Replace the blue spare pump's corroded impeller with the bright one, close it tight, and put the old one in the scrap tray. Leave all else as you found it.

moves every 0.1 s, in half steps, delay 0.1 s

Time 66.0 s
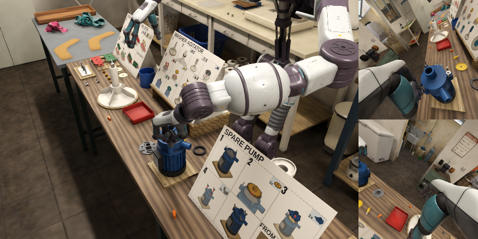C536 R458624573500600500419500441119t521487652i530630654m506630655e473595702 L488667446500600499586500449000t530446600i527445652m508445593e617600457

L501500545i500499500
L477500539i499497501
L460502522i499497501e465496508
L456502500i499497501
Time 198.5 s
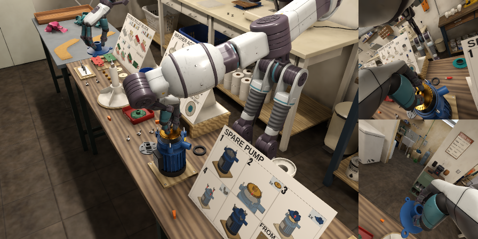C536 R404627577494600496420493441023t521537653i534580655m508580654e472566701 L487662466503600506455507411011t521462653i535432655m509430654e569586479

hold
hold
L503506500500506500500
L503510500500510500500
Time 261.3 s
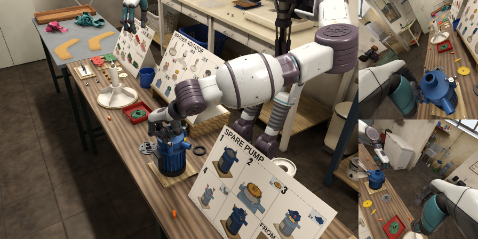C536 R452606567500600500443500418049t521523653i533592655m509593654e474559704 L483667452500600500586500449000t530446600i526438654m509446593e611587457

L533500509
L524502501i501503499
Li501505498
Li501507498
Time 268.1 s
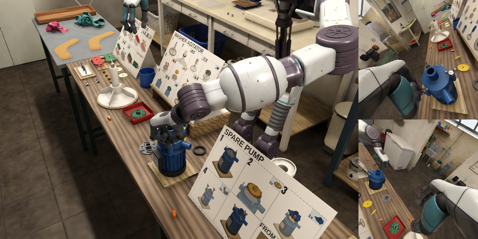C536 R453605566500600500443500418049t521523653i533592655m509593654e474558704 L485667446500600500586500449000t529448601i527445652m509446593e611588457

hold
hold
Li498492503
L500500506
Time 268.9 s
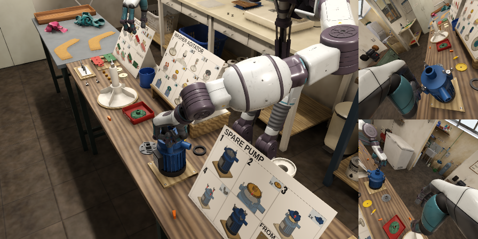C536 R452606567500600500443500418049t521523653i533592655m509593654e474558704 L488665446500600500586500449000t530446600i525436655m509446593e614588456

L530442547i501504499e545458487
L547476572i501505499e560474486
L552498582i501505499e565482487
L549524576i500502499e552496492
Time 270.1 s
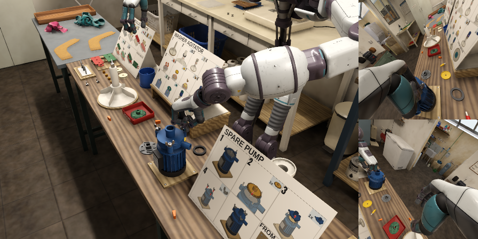C536 R453605567500600500443500418049t521523653i533592655m509593654e474558704 L502666467500600500586500449000t530446600i526440653m509446593e632582452

L491502497
L481502493
L476502496
L473502502i499495502
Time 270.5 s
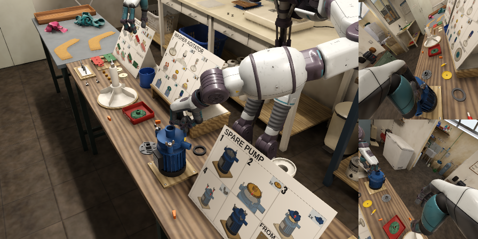C536 R453605567500600500443500418049t521523653i533592655m509593654e474558704 L500666466500600500586500449000t530446600i527443652m509446593e629583452

L473502511i499495502
L476502519e477494503
L482502527e483490503
L492500531
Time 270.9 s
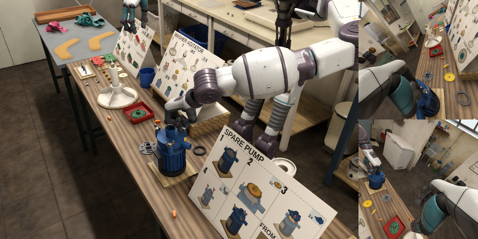C536 R452606567500600500443500418049t521523653i533592655m509593654e474558704 L495667469500600500586500449000t530446600i526439654m509446593e624582453

L507500531i499497501
L519498529
L529498519
L534498508i500502499
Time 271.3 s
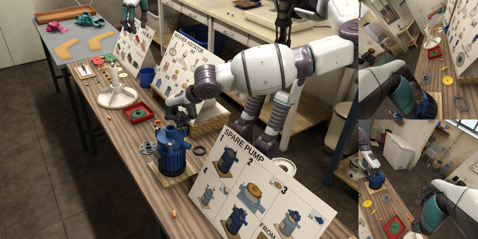C536 R452606567500600500443500418049t521523653i533592655m509593654e474558704 L498667475500600500586500449000t530446600i525433656m509446593e627581453

L532500492i501505498
L529500481i501509497
L519500480i502513496
L509500481
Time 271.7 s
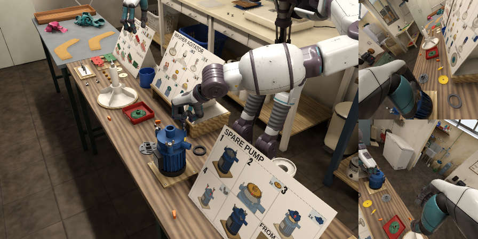C536 R452606567500600499443500418049t521523653i533592655m509593654e474558704 L503667475500600500586500449000t530446600i524428657m509446593e631582452

Li502515496
Li501512496
Li502510496
Li502509496
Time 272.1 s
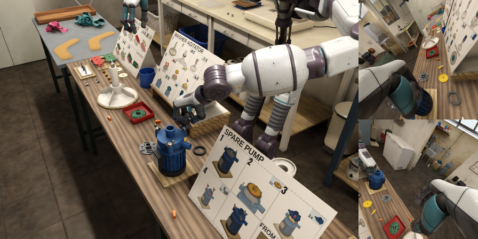C536 R453605566500600500443500418049t521523653i533592655m509593654e474558704 L504667473500600500586500449000t530446600i526443653m509446593e633582452

Li501508496
L500500497
L500502483i499497502e499496499
L498502470i499494503
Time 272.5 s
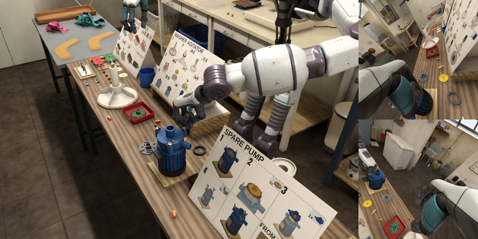C536 R453605567500600500443500418049t521523653i533592655m509593654e474558704 L503667473500600500586500449000t529446600i528451649m509446593e632582452

L486502468i499493503
L472500474i499495502
L464500488i499496501
L463500504
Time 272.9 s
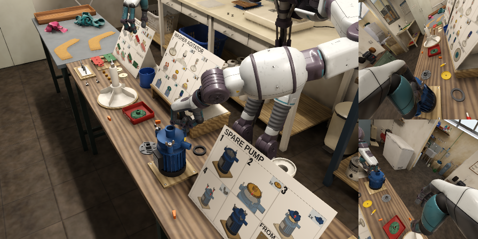C536 R453605567500600500443500418049t521523653i533592655m509593654e474558704 L500667467500600500586500449000t529447600i526442653m509446593e629583452

L469502521i499495501
L478500532i499495502e479492505
L495500540i499494502e493488502
L511498538i499496501e510488498
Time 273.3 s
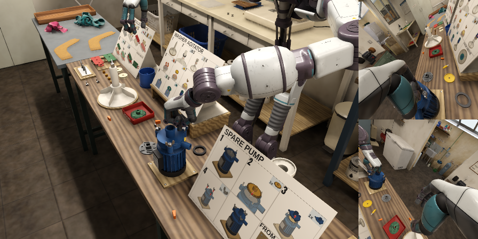C536 R452605567500600500443500418049t521523653i533592655m509593654e474558704 L495667472500600500586500449000t529446600i525438654m509446593e624582453

L529502528e524494495
L536500512i500499500
L535498495
L529502481i500503499
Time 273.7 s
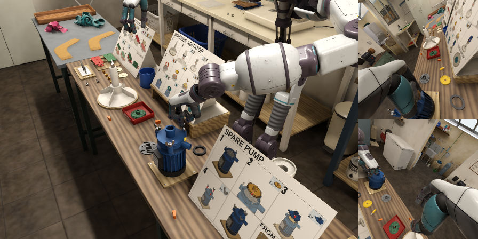C536 R452605567500600500443500418049t521523653i533592655m509593654e474558704 L501667475500600500586500449000t530446600i525432656m509446593e630581452

L516502468i501505499
L500502462i501506498
L483500459i501506498
L471500458i500507498e475500504
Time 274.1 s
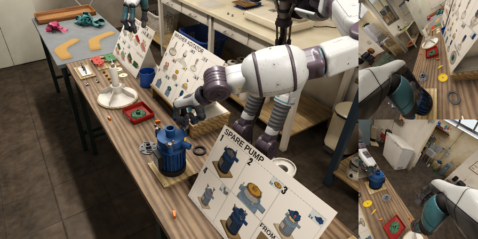C536 R453605568500600499443499418049t521523653i533592655m509593654e474558704 L503667472501600501585500448000t530446600i527436655m509446593e631583452

L458500463i499506498e468494505
L450498469
L451496479i499503499
L457494487i499500500
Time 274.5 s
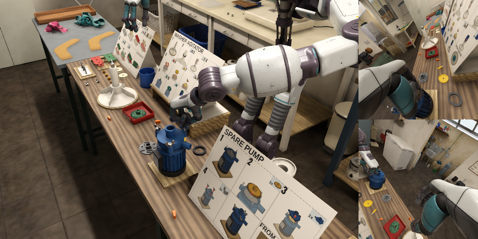C536 R454604568500600499443499418049t521523653i533592655m509593654e474558704 L500668474502600501585499448000t529446600i528451649m509446593e626583453

L469492495i498495502
L484490502i498494503
L503490503i497490505
L517496500i497488505
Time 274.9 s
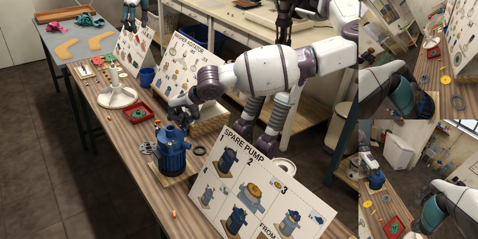C536 R453605566500600500443499418049t521523653i533592655m509593654e474558704 L499667475500600500587500450000t529447600i528452649m509446593e627582453

L525504491i497491503e524496495
L526502478i497493501
L516498468i499496501
L502498463i499497501
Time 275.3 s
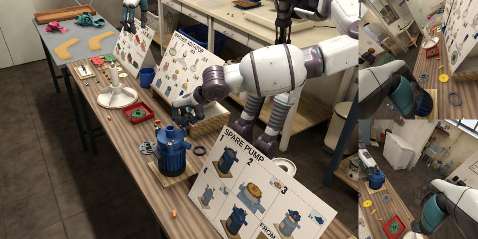C536 R452606567500600500443500418049t521523653i533592655m509593654e474558704 L503667473500600500586500449000t529446600i526440654m509446593e631581452

L483500462
L468500470i499498500
L461502488
L461502507i499498501
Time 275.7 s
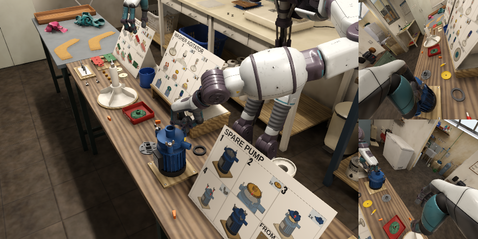C536 R453606567500600500443500418049t521523653i533592655m509593654e474558704 L500667467500600500586500449000t529446600i526443652m509446593e630583452

L470502523e469494504
L481502534e479490502
L498500537e497488500
L514498535i499498501
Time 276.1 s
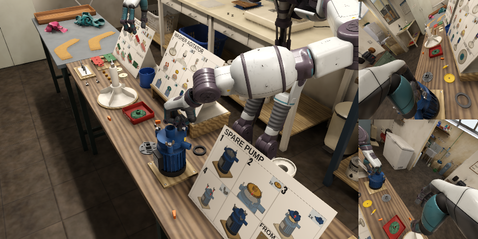C536 R452606567500600500443500418049t521523653i533592655m509593654e474559704 L495667471500600500586500449000t530446600i526441653m509446593e624582453

L528498523
L536502512i499499500
L535502495
L529502481
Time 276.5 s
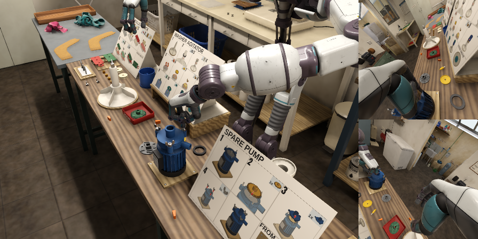C536 R452606567500600500443500418049t521523653i533592655m509593654e474558704 L500667475500600500586500449000t530446600i525437654m509446593e628581452

L516500468
L500500462i500501499
L482500461e484500502
L468500467
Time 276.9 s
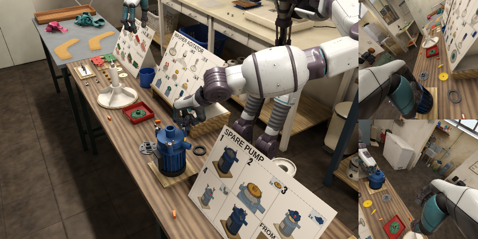C536 R453605567500600499443499418049t521523653i533592655m509593654e474558704 L503667470500600500586500449000t529446600i526441653m509446593e632582452

L466502487
L468498502
L476498513i499497501
L482500519i499496501
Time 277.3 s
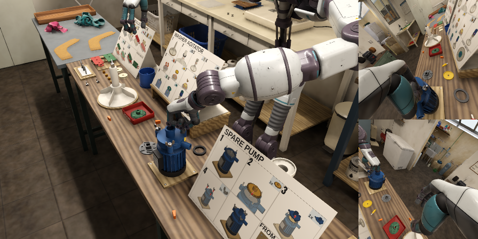C536 R452606566500600500443500418049t521523653i533592655m509593654e474558704 L497667467500600500586500449000t529447600i526442653m509446593e627583453

L488500519
L492500517i499497501
L496500516i499497501
L498500514
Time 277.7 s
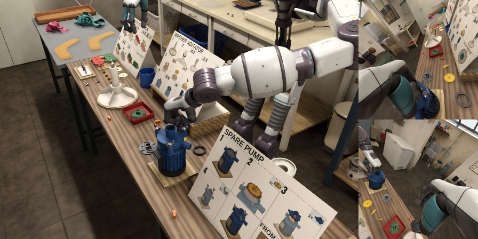C536 R453606567500600500443500418049t521523653i533592655m509593654e474558704 L495667470500600500586500449000t529446600i526440654m509446593e624583453

L500500511
L502500510
hold
Li499500500
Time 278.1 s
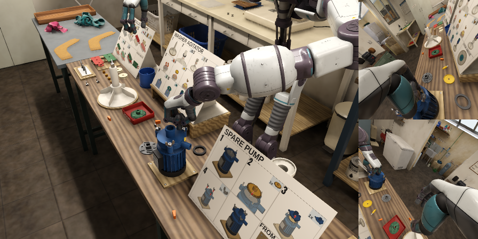C536 R453606567500600500443500418049t521523653i533592655m509593654e474558704 L495667472500600500586500449000t529446600i526439654m509446593e624582453

Li500501500
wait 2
L503500508
L506500511i500502499
L505500510
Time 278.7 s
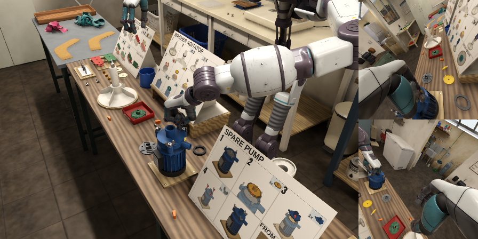C536 R452606567500600500443500418049t521523653i533592655m509593654e474558704 L496667473500600500586500449000t530446600i526440654m509446593e625582453

L503500506i500501500
Li499498501e499492501
Li500499500
Li500502499
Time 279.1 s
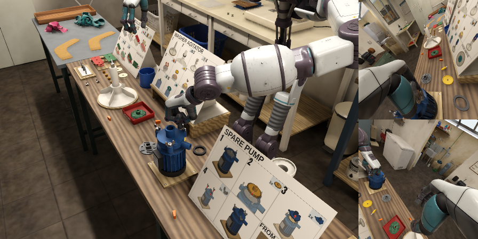C536 R452605567500600500443500418049t521523653i533592655m509593654e474558704 L496667474500600500586500449000t530446600i525438654m509446593e625582453

L503502500
L511500505i500501500
L520500511
L527500506
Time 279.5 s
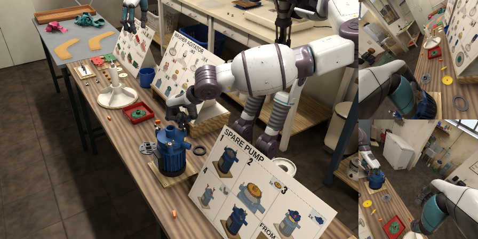C536 R452606567500600500443500418049t521523653i533592655m509593654e474558704 L497667474500600500586500449000t529446600i526440654m509446593e625581453

L525498499
L521498492i500502499
L515500493i500503499
L508502494
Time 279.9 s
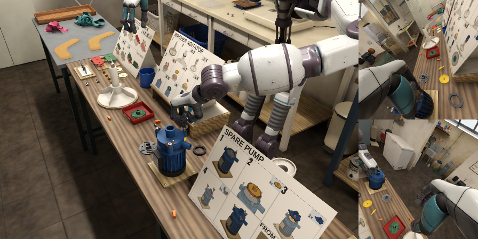C536 R453605567500600500443500418049t521523653i533592655m509593654e474558704 L502667474500600500586500449000t529446600i526439654m509446593e631581452

hold
Li500503499
hold
L501500496
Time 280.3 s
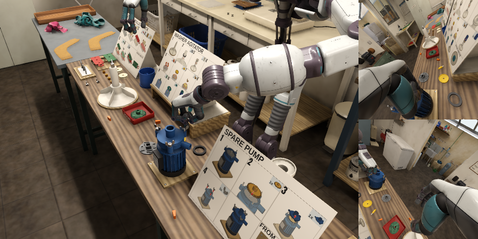C536 R452606567500600500443500418049t521523653i533592655m509593654e474558704 L502667474500600500586500449000t529446600i526439654m509446593e631581452

L505500491i501504499
L507500487
L505500489
hold
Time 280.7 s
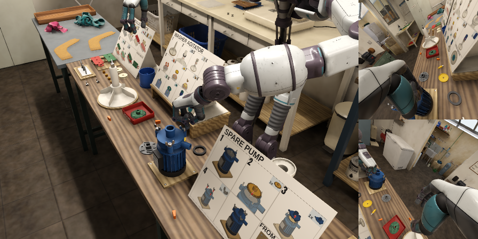C536 R452606567500600500443500418049t521523653i533592655m509593654e474558704 L503667473500600500586500449000t529446600i526440654m509446593e632581452

Li500503499
hold
L500500494
L500498483
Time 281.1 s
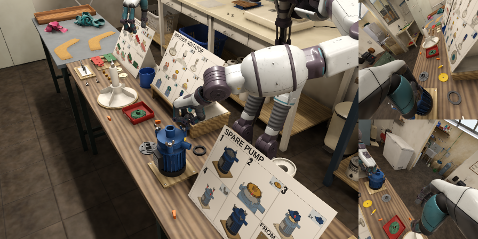C536 R452605567500600500443500418049t521523653i533592655m509593654e474558704 L503667472500600500586500449000t529446600i526441654m509446593e632582452

L498498473
L491498469i500502499e492498500
L482500478
L477500486i499500500
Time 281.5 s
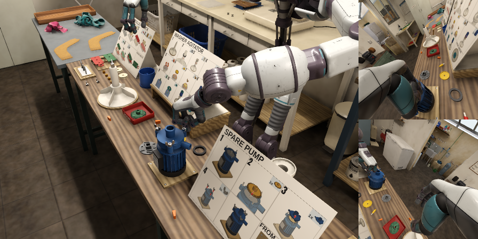C536 R453605567500600500443500418049t521523653i533592655m509593654e474558704 L502667468500600500586500449000t529447600i526442653m509446593e631582452

L480498492
hold
L494500500i499498501
hold
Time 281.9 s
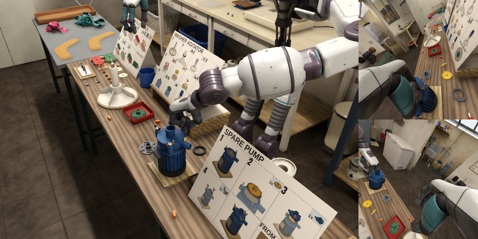C536 R453605567500600500443500418049t521523653i533592655m509593654e474558704 L500667467500600500586500449000t529446600i526443653m509446593e629582453

Li499497501
hold
L490500502i499497501
L484502502
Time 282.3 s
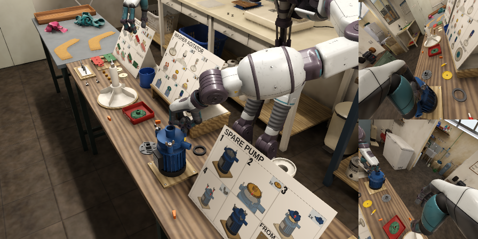C536 R453605567500600500443500418049t521523653i533592655m509593654e474558704 L500667467500600500586500449000t529446600i526442653m509446593e629582453

Li499496501
L493502502
Li499496501
hold
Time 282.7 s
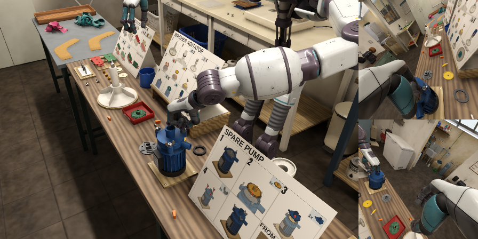C536 R452606567500600500443500418049t521523653i533592655m509593654e474558704 L498667467500600500586500449000t529446600i526441653m509446593e627583453

L496500504
L488500510i499496501
L481500518
L482500525i499495501
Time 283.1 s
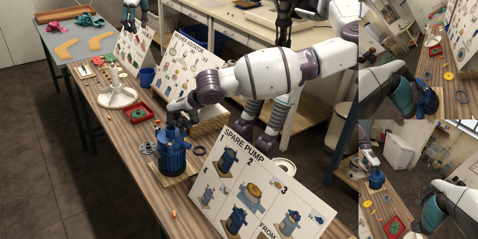C536 R453605567500600500443500418049t521523653i533592655m509593654e474558704 L497667467500600500586500450000t529446600i526441653m509446593e626583453

L492500529
L499500527i499494502
L502500524
Le497492500
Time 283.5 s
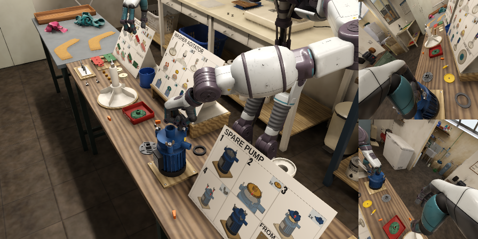C536 R453606566500600500443500418049t521523653i533592655m509593654e474558704 L496667471500600500586500450000t529446600i526441654m509446593e625582453

hold
Li499495501
hold
hold
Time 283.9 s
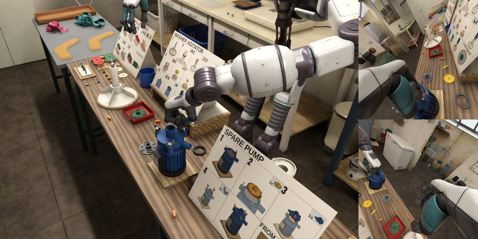C536 R452606566500600500443500418049t521523653i533592655m509593654e474558704 L496667471500600500586500450000t529446600i526440654m509446593e625581453

hold
L500500497
L498496482
L497474480i499494501
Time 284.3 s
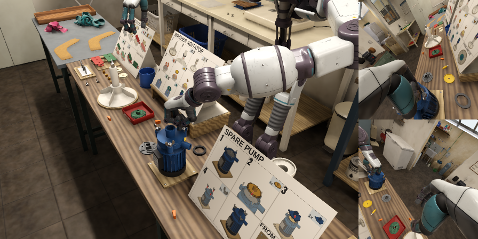C536 R453606567500600500443500418049t521523653i533592655m509593654e474558704 L496667470500600500586500449000t529446600i526439654m509446593e624582453

L495446490i499498501
L490426496i500499500e499462499
L477426498i500502499e484462502
L446456499e449482510
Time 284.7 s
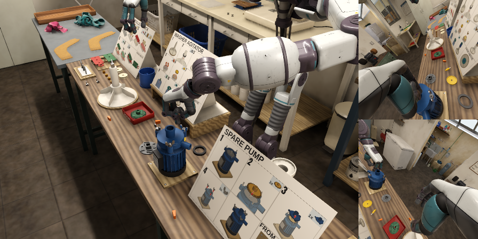C536 R453605567500600500443500418049t521523653i533592655m509593654e474558704 L493654468500600500586500449000t530446600i526439654m509446593e624576453

L419496501i500503499e420506518
L411530501e409522524
L416542498i500502500
L438548499
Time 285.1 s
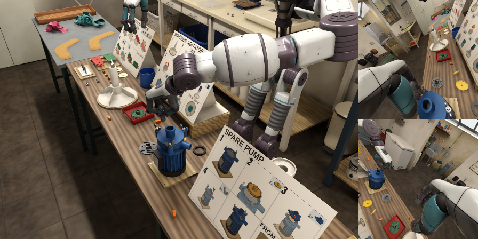C536 R452606567500600500443500418049t521523653i533592655m509593654e474558704 L476657468501600501586500449000t530446600i526441653m509446593e607580458

L463550501
L486546500i500499500
L497532500i500499500
L501520501
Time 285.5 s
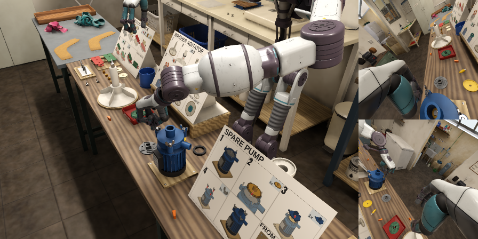C536 R453605567500600500443500418049t521523653i533592655m509593654e474558704 L471665468500600500586500449000t529446600i526441653m509446593e601585460

hold
Li500499501
L499502501
hold
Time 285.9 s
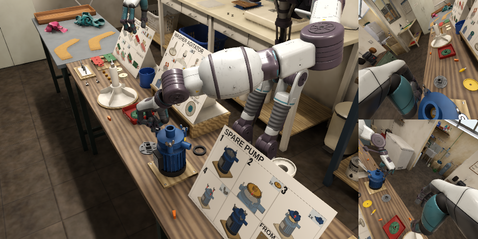C536 R452606567500600500443500418049t521523653i533592655m509593654e474558704 L471667468500600500586500449000t529446600i526441654m509446593e601586460

hold
L496500507i500501500e496490502
L493500516i500502500
L494498524i500501500
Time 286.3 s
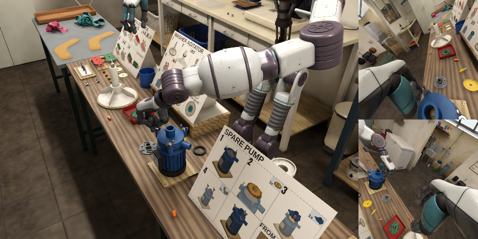C536 R453605567500600500443500418049t521523653i533592655m509593654e474558704 L471667470500600500586500449000t530446600i526440654m509446593e600585460

L501500525
L509498522
L518498522
L525500518
